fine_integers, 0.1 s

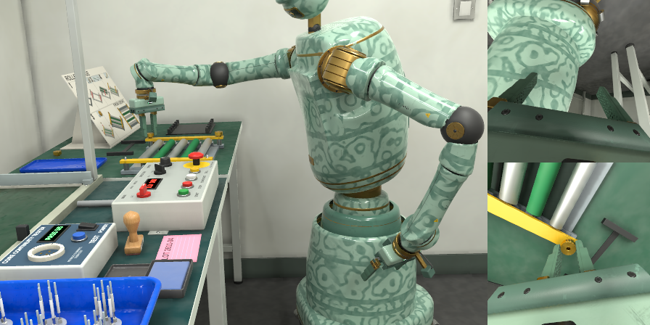R 670 -257 822, 0 -1 -100, 85 53 0, 26. L 28 258 485, 23 -59 -78, 93 37 -1, 110. Base. Camera 546 1546 1165, -11 -96 -25, -99 12 -4
67011,-25740,82162,15258,27410,-60,2588,2778,25799,48501,14178,20978,-5140,11000,0,0,0

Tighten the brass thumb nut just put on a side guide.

67052,-25516,82209,21545,22820,-80,1758,2784,25816,48491,14178,20979,-5141,11000,0,0,0
